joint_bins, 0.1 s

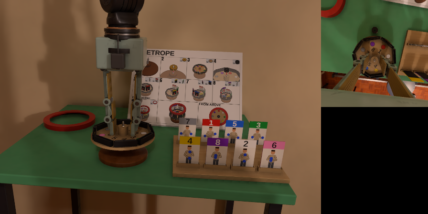R joints -42 52 95 0 33 43, 643 561 91, 0 0 -100, 0 -100 0, 44. Torso joints 163. Camera -74 413 377, 95 6 -30, 7 -100 3

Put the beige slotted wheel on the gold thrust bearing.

128 128 128 128 128 128 67 128
